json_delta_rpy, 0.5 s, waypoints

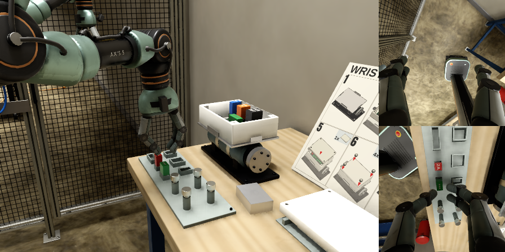R 295 -299 81, 8 -4 -100, 87 -48 9, 17, tips 0 -18 146, 12 17 146, -12 17 146. L 546 298 242, 0 0 -100, 0 -100 0, 126, tips 0 75 145, 12 -74 147, -12 -74 147. Base. Camera -212 -764 384, 74 57 -34, 61 -80 -1

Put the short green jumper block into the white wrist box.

{"right": {"position": {"x": -2.8, "y": 2.2, "z": -15.1}, "rotation": {"roll": 0.0, "pitch": -0.1, "yaw": 0.0}, "grip": 0.15, "thumb": {"thumb_x": 0.0, "thumb_y": -2.1, "thumb_z": 0.0}, "index": {"index_x": 0.0, "index_y": 2.1, "index_z": 0.0}, "middle": {"middle_x": 0.0, "middle_y": 2.1, "middle_z": 0.0}}, "left": {"position": {"x": 0.3, "y": -0.2, "z": -0.1}}, "base": {"forward": -0.2, "left": 0.0, "turn_left": 0.0}}
